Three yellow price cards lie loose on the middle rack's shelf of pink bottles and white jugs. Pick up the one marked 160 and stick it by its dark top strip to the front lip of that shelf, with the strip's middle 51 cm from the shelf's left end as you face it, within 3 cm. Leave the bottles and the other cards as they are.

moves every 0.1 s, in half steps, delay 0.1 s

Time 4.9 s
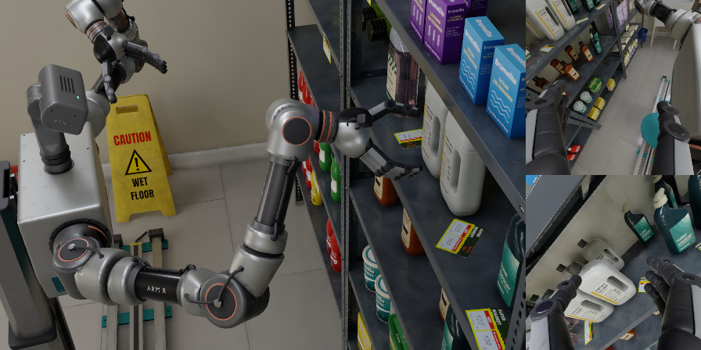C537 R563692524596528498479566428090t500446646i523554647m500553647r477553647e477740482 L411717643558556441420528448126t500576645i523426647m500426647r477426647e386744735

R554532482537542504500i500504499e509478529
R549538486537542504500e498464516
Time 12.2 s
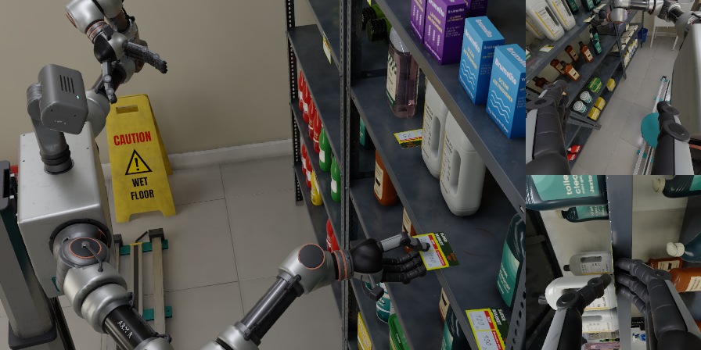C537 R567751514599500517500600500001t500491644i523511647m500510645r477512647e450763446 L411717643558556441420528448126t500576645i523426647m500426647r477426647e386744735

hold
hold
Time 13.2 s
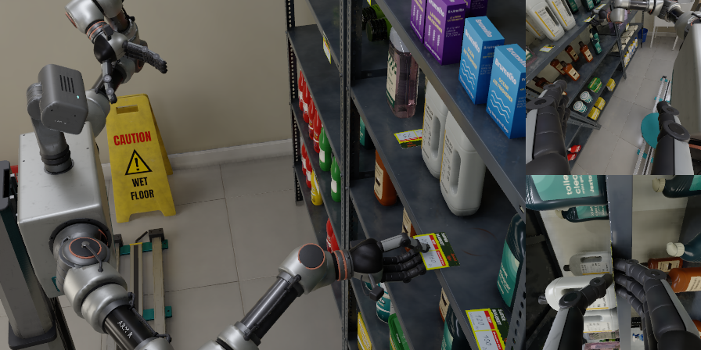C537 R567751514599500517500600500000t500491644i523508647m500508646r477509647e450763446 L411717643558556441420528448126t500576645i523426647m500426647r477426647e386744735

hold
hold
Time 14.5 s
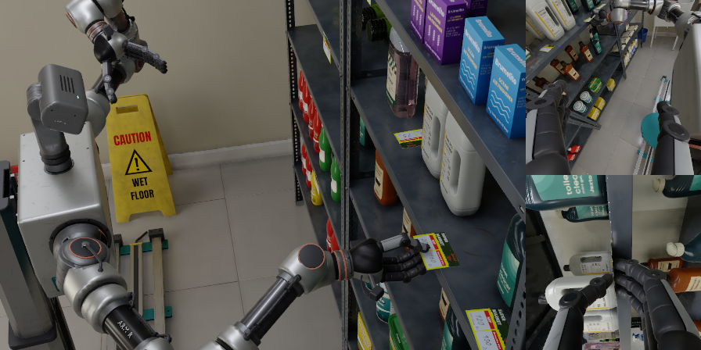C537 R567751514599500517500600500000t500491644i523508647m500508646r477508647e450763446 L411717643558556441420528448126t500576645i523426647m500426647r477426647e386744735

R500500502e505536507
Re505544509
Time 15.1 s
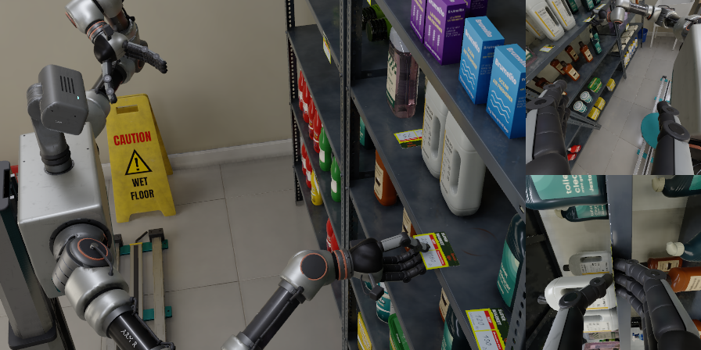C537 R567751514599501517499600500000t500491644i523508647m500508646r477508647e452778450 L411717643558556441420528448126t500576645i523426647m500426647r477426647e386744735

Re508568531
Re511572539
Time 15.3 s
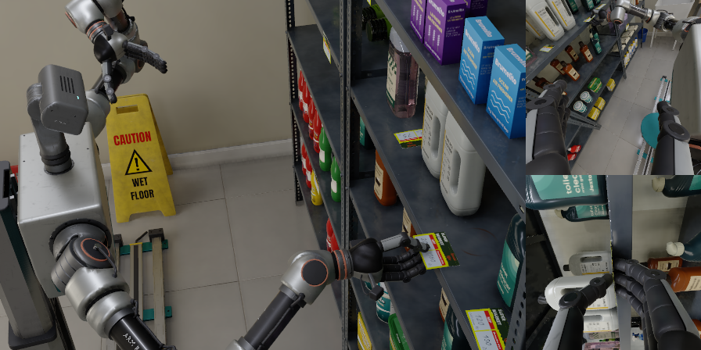C537 R567751514599501517499600500000t500491644i523508647m500508646r477508647e452785454 L411717643558556441420528448126t500576645i523426647m500426647r477426647e386744735

R502500500e511572545
Re512572553
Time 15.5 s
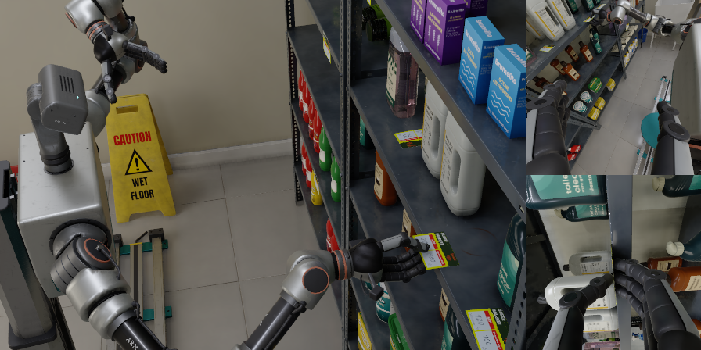C537 R567751514599501517499600500000t500491644i523508647m500508646r477508647e454793458 L411717643558556441420528448126t500576645i523426647m500426647r477426647e386744735

Re514574565
Re514572573
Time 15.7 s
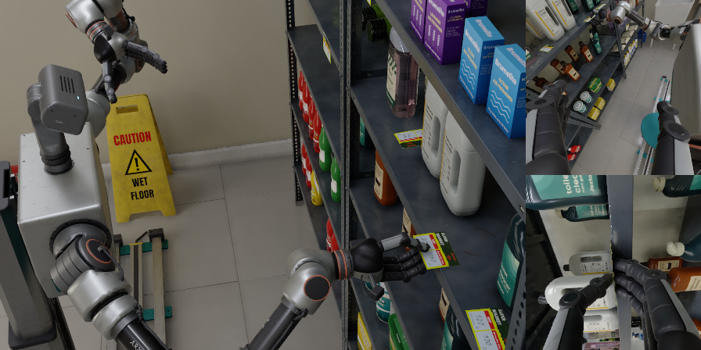C537 R567751514599501517499600500000t500491644i523508647m500508646r477508647e455800465 L411717643558556441420528448126t500576645i523426647m500426647r477426647e386744735

Re515568581
Re516562589
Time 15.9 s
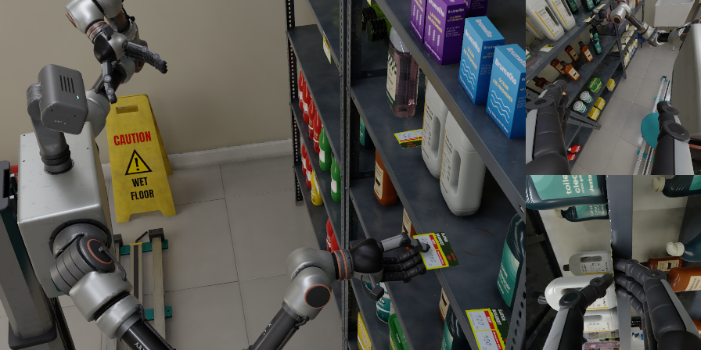C537 R567751514599501517499600500000t500491644i523508647m500508646r477508647e457807473 L411717643558556441420528448126t500576645i523426647m500426647r477426647e386744735

Re517556595
Re518548601
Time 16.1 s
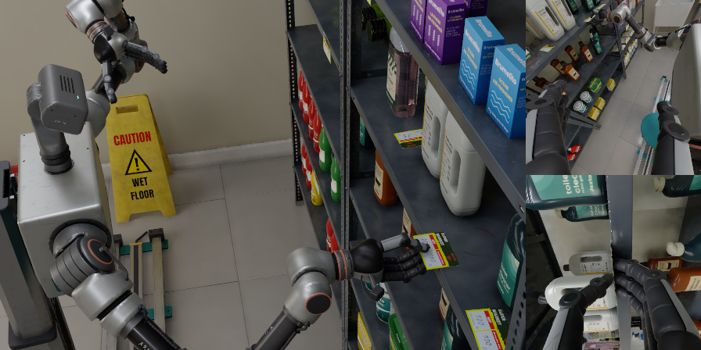C537 R567751514599501517499600500000t500491644i523508647m500508646r477508647e458813483 L411717643558556441420528448126t500576645i523426647m500426647r477426647e386744735

Re518538607
Re517528611
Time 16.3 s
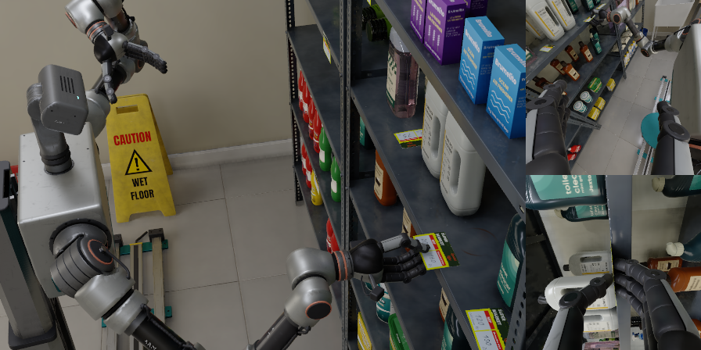C537 R567751514599501517499600500000t500491644i523508647m500508646r477508647e460818494 L411717643558556441420528448126t500576645i523426647m500426647r477426647e386744735

R498498502e514518599 L506502497t500496500i500504500m500504500r500504500
R488494499e506508556 L526506485504502496500t500490500i500510500m500510500r500510500
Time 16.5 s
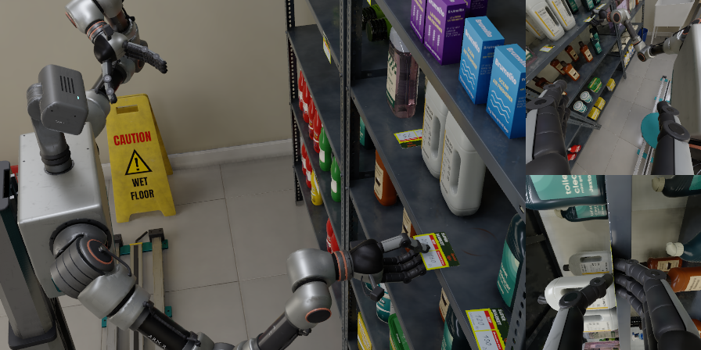C537 R567751514598501517499600500000t500491644i523508647m500508646r477508647e462820505 L412717643558556441420528448126t500576645i523426647m500426647r477426647e387744735

R480492498502502498500 L551510470507502491500t500488500i500512500m500512500r500512500
R474494501501500492500 L573514455509502487500t500490500i500511500m500511500r500511500
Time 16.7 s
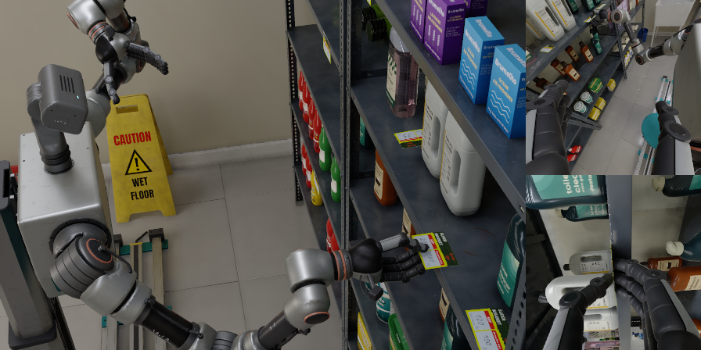C537 R565750514599500517500600500000t500491644i523508647m500508646r477508647e461820507 L415718641559556441420531449119t500570645i523433647m500433647r477433647e391743733

R475500507502500484500 L587516448508502485500t500492500i500511500m500511500r500511500
R478508519503500473500 L591518447508502485500t500493500i500511500m500511500r500511500
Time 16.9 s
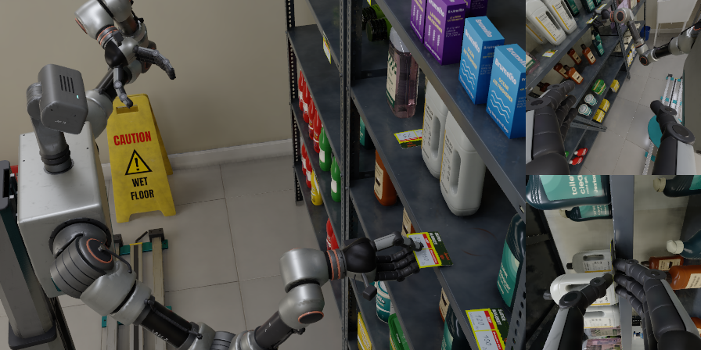C537 R562750514599496517504600500000t500491644i523508647m500508646r477508647e458823508 L424719636561555443421536451106t500564645i523439647m500439647r477439647e399742730

R481516530504498467500 L591518451508502485500t500494500i500511500m500511500r500511500
R482518532506498463500 L591518451510504483500t500494500i500511500m500511500r500511500
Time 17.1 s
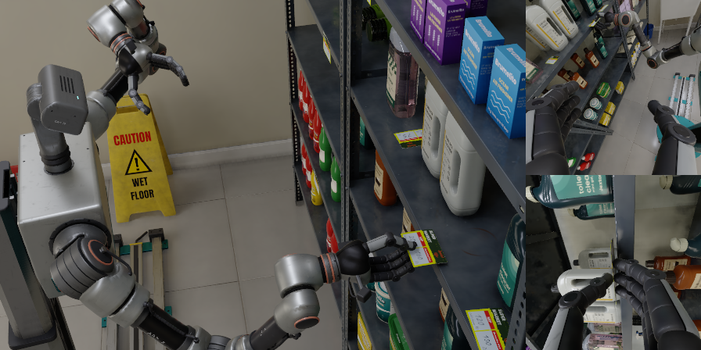C537 R560751517598486517514599502000t500491644i523508647m500508646r477508647e453829510 L434721630563554444422542453096t500560646i523446647m500446647r477446647e406742726

R481518530506498461500 L591518449510504483500t500493499i500511500m500511500r500511500
R483520528506498463500 L591518447508502485500t500492499i500511500m500511500r500511500
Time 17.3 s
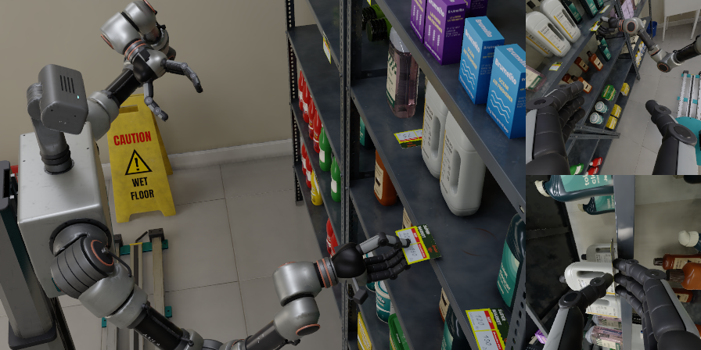C537 R557752520595472517527596504000t500491644i523508647m500508646r477508647e447833510 L444723625565552445424549456087t500557646i523452647m500452647r477452647e413743722

R483520526506498463500 L591518447508502485500t500491500i500512500m500512500r500512500
R483520528506498463500 L591518447510502483500t500490500i500512500m500512500r500512500
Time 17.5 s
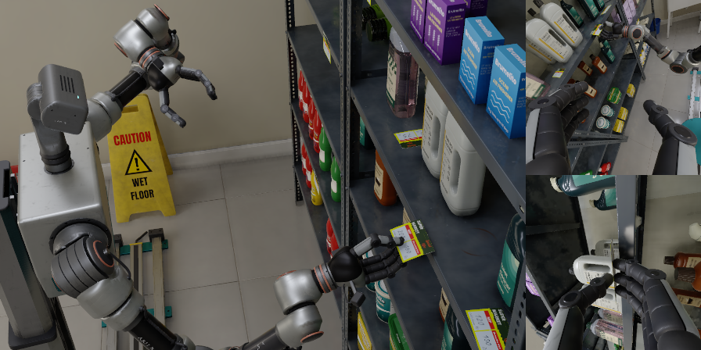C537 R556754523590460517540592506000t500491644i523508647m500508646r477508647e442835504 L454725619567551446426554459076t500553645i523459647m500459647r477459647e419744718

R483520528506498463500 L591518449510502483500t500490500i500512500m500512500r500512500
R485522528506498463500 L591518449508502483500t500490500i500512500m500512500r500512500
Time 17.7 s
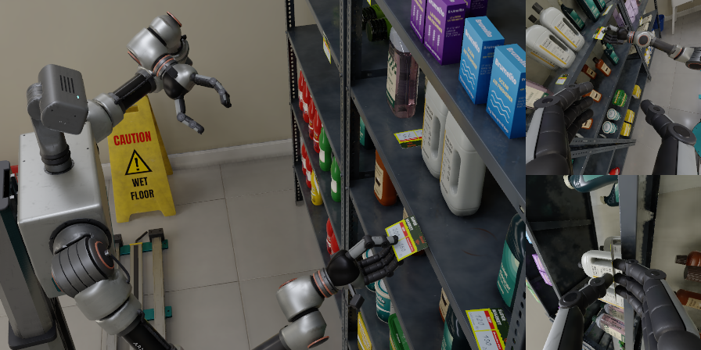C537 R553756526584448516552585508000t500491644i523508647m500508646r477508647e440834493 L464727614569549447429560462064t500548645i523466647m500466647r477466647e424745713

R485522528504498463500 L591518449508502483500t500490500i500513500m500513500r500513500
R485520530504498463500 L593518449510502483500t500489500i500513500m500513500r500513500
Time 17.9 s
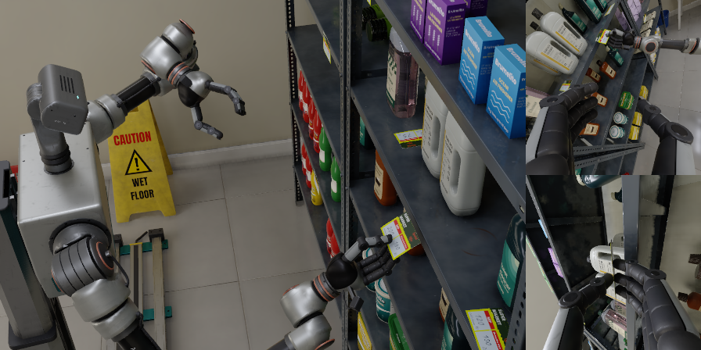C537 R551758529576436515563577510000t500491644i523508647m500508646r477508647e441830485 L474729608572547448432565465052t500542645i523473647m500473647r477473647e429746708

R488518534504498463500 L593520449510502485500t500488500i500513500m500513500r500513500
R495518543504498465500 L591520451508502485500t500488500i500506500m500506500r500506500
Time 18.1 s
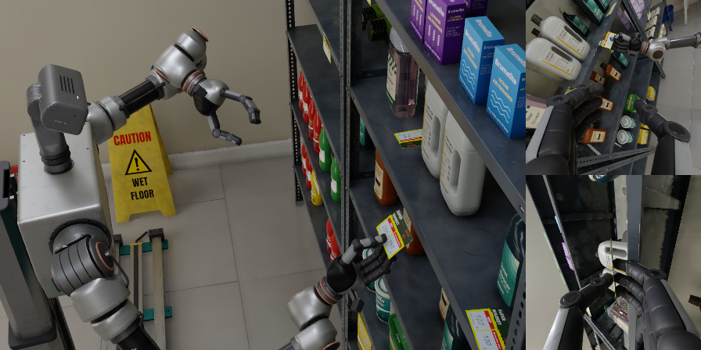C537 R550760532566427514573568512000t500491644i523508647m500508646r477508647e443828485 L484731603574545449436570469039t500537645i523480647m500480647r477480647e434747702

R502516552504498467500 L591518451508504483500t500487499i500506499m500506499r500506499
R512516565504500469500 L593518449508504483500t500487499i500504499m500504499r500504499
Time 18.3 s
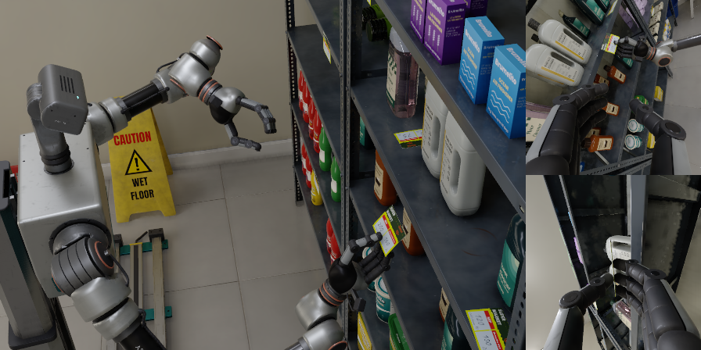C537 R549761537556418513581558513000t500491644i523508647m500508646r477508647e448827489 L494734597575543450439574472028t500530645i523485647m500485647r477485647e438748697

R521516574504500469500e566472569 L593518449510502483500t500487500
R525516580505500471500e577456572 L591520451510502483500t500488500i500502500m500502500r500502500
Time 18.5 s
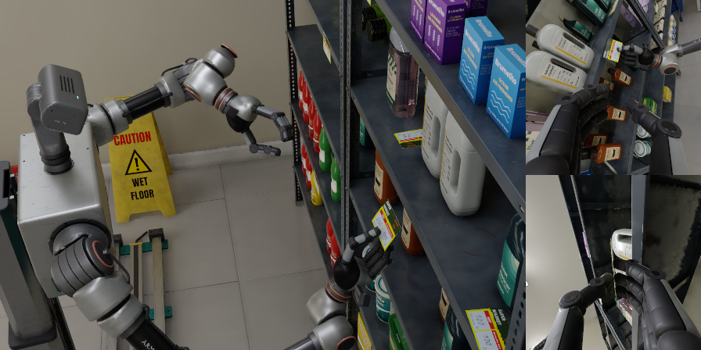C537 R550763545546412511587547514000t500491644i523508647m500508646r477508647e454824497 L504736592577540450443579476018t500523645i523487646m500487646r477487646e441749691

R527514575505500473500e573448576 L591520449508502483500t500496498i500503499m500503499r500503499
R522512564503500477500e561448575 L589520447508502485500t500500499i500500501m500500501r500500501
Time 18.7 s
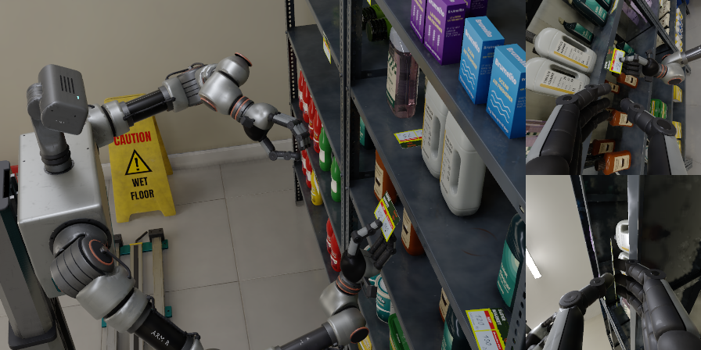C537 R553765553536407510591537515000t500491644i523508647m500508646r477508647e463819506 L514738586579538451448583480011t500517645i523488646m500488646r477488646e444750685

R515508547502500484500e545456559 L585520448509502487500t500498499i500501500m500501500r500501500
R507504523501500492500 L576524445505502489500t500490498i500503499m500503499r500503499
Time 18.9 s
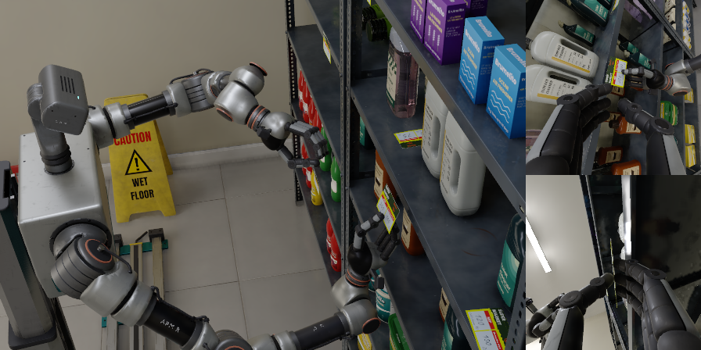C537 R555766560528405509594530516000t500491644i523508647m500508646r477508647e468813513 L524740581580536452452586483010t500517644i523489646m500489646r477489646e447750678

R501500506 L568528442503502492500t500483494i500508497m500508497r500508497
L559530439501500494500t500502501i500499500m500499500r500499500
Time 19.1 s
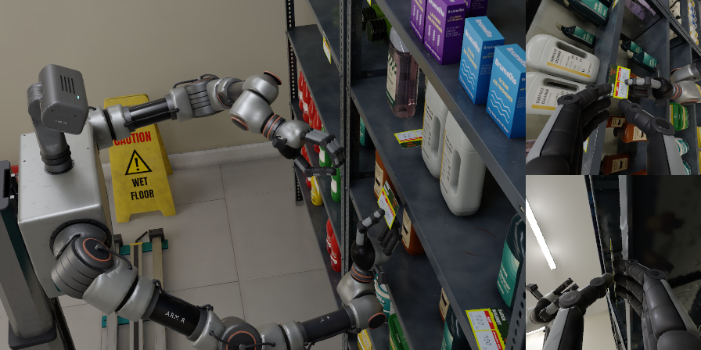C537 R555767562526404508595527516000t500491644i523508647m500508646r477508647e469813514 L532743575581534452454588486004t500512643i523490646m500490646r477490646e450751670

L551532440t500503502
L540528449
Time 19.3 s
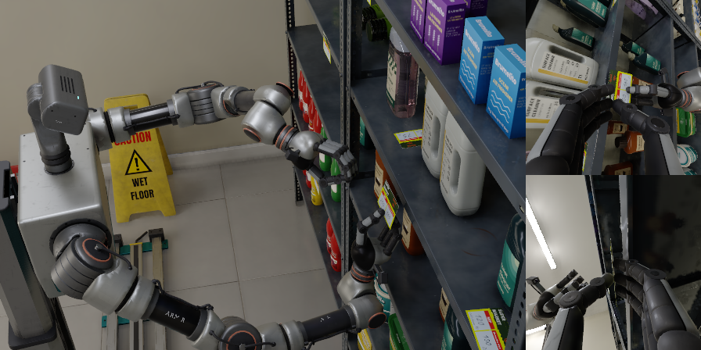C537 R555766562526404508595527516000t500491644i523508647m500508646r477508647e469813514 L538746568581533452456589486000t500509642i523492645m500491646r477492645e451752663

L530520464i500498501r500498501
L516510484t500501501
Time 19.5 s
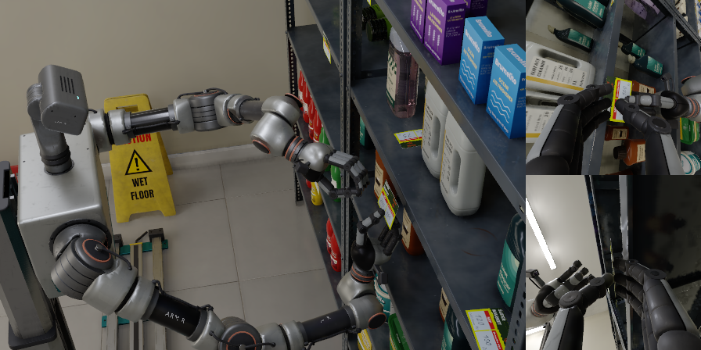C537 R555766561526404508595527516000t500491644i523508647m500508646r477508647e469813514 L542749563581533452456589486006t500512644i523489646m500489646r477489646e452753657

hold
hold
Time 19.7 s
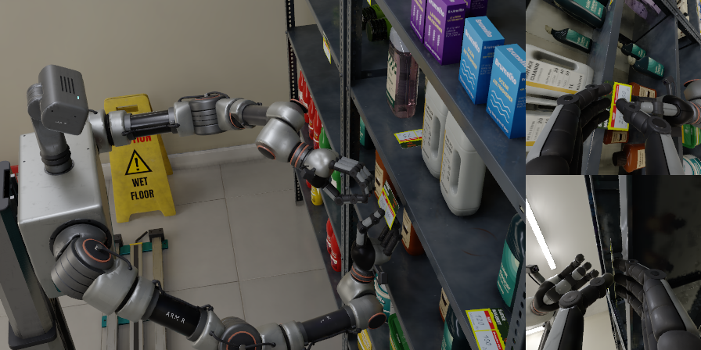C537 R555766561526404508595528516000t500491644i523508647m500508646r477508647e469813514 L544750561581533452456589486006t500513645i523489647m500489646r477489647e452753657

hold
hold
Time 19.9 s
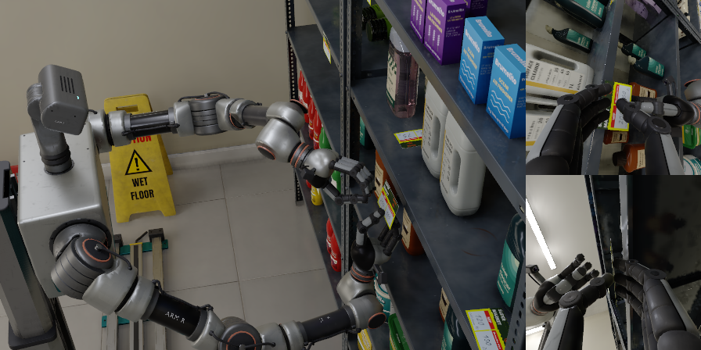C537 R555766562526404508595527516000t500491644i523508647m500508646r477508647e468813514 L544750562582532452456589486007t500513645i523489647m500489646r477489647e452753657

R510500499 L514504496
R518502500 L525510493496502502500
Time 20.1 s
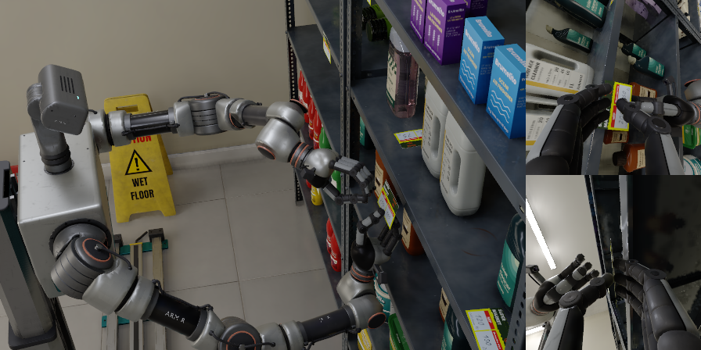C537 R555766562527404508595528516000t500491644i523508647m500508646r477508647e469812514 L544750562582532452456589486007t500513645i523489647m500489646r477489647e452753656

R520502502500500498500e520472516 L537516490494502503500
R522504501e522468518 L543518489494502503500
